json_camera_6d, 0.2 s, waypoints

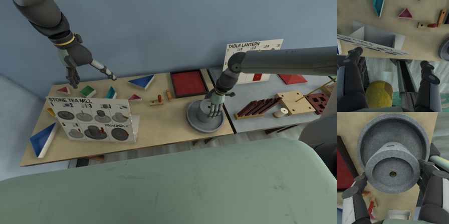R 252 -33 715, -4 48 88, 15 87 -47, 114, tips 0 -66 146, 23 61 147, 0 66 147, -23 61 147. L -303 -134 478, 0 48 88, 99 -12 7, 126, tips 0 76 145, 23 -74 147, 0 -74 147, -23 -74 147. Base. Camera 1547, 0 -48 -88
{"right": {"position": [0.252, -0.033, 0.715], "rotation": [0.988, -0.114, 0.104, 0.150, 0.870, -0.470], "gripper": 0.114, "thumb": [0.000, -0.066, 0.146], "index": [0.023, 0.061, 0.147], "middle": [0.000, 0.066, 0.147], "ring": [-0.023, 0.061, 0.147]}, "left": {"position": [-0.303, -0.134, 0.478], "rotation": [-0.142, -0.870, 0.473, 0.990, -0.124, 0.068], "gripper": 0.126, "thumb": [0.000, 0.076, 0.145], "index": [0.023, -0.074, 0.147], "middle": [0.000, -0.074, 0.147], "ring": [-0.023, -0.074, 0.147]}, "base": [0.000, 0.000, 0.000]}

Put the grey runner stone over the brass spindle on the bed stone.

{"right": {"position": [0.251, -0.033, 0.713], "rotation": [0.989, -0.108, 0.100, 0.142, 0.871, -0.471], "gripper": 0.099, "thumb": [0.000, -0.041, 0.148], "index": [0.023, 0.047, 0.148], "middle": [0.000, 0.052, 0.149], "ring": [-0.023, 0.047, 0.149]}, "left": {"position": [-0.303, -0.134, 0.478], "rotation": [-0.142, -0.870, 0.473, 0.990, -0.125, 0.067], "gripper": 0.126, "thumb": [0.000, 0.076, 0.145], "index": [0.023, -0.074, 0.147], "middle": [0.000, -0.074, 0.147], "ring": [-0.023, -0.074, 0.147]}, "base": [0.000, 0.000, 0.000]}
